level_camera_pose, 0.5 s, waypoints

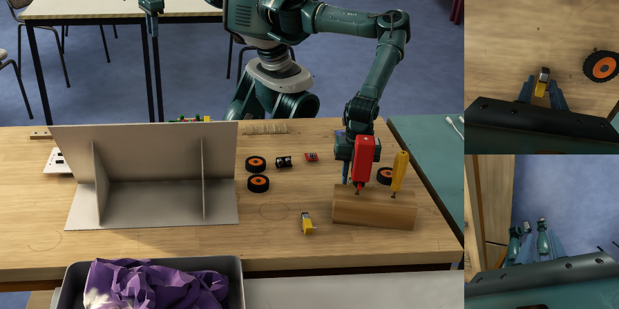R -277 640 1810, 0 100 0, -50 0 86, 30. L 316 815 1157, 0 100 0, 100 0 -8, 30. Base. Camera 844, 0 54 84, 100 0 0
R431660702500600500450500586030 L579704539500600500600500492030 B500500500

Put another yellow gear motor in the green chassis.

L579705539500600500600500492023
